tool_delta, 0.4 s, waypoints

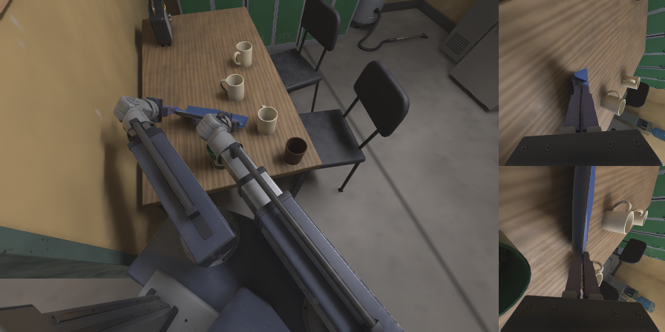R -62 611 528, 18 70 69, 18 -71 68, 3. L -308 611 593, 19 70 68, 18 -71 68, 3. Camera 710, 0 88 48, 100 0 0

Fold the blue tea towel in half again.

R499487498504500500503 L500487498505500500497
